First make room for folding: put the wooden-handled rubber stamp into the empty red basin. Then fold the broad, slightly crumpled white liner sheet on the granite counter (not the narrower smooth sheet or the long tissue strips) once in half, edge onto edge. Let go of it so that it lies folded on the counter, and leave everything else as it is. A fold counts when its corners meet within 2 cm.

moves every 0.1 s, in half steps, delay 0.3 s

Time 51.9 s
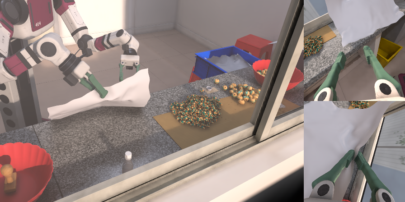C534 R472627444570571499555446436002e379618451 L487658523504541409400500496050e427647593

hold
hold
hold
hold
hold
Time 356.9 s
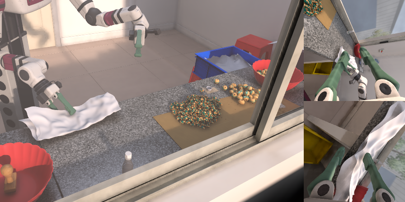C534 R433673472568567471561426473052e343633521 L495621523500521402500402479030e437614600

hold
hold
hold
hold
hold
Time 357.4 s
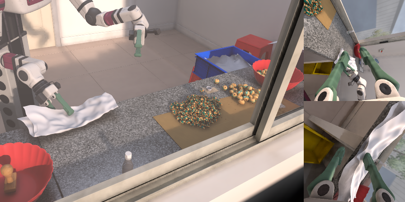C534 R430674474568567469561426473051e342632524 L495621523500521402500402479030e437614600

hold
hold
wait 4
R500500500502500499494
R502498499500500496500
R503496498496500493487
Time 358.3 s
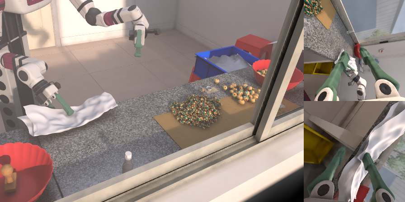C534 R430674474568567469561426473049e342632524 L495621523500521402500402479030e437614600

R506496499496500493500
R506496499497500492486
R504496500496500490500
R503496498496500490490
R503496498497502492500
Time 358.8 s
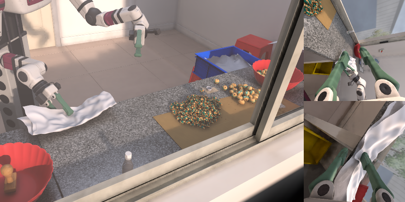C534 R431673473572562468557422475032e342632524 L495621523500521402500402479030e437614600

R504494500496502493490
R504494500495502491500
R503494501496502490491
R501494502497500492500
R498492501496500493495
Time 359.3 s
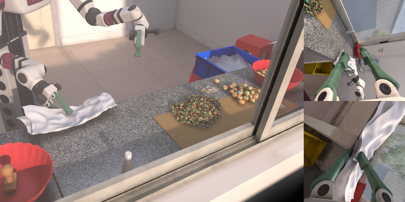C534 R432672473576555465550416477014e341632526 L495621523500521402500402479030e437614600

R498488501496500493500
R499486503497500492500
R499492503499500494500
R500498500
hold
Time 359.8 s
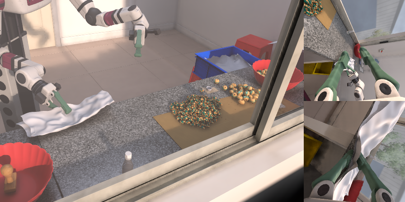C534 R432669473580548463543412480002e340631528 L495621523500521402500402479030e437614600

R500498500
R500488500
R500478500
R500476500
R500476500
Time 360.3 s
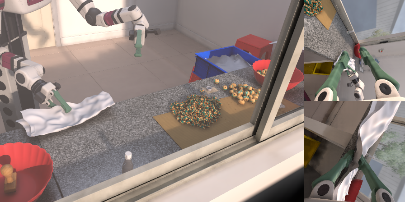C534 R432667473580547463542412480002e339631529 L495621523500521402500402479030e437614600

R500476500
R500476500
R500484500
hold
hold
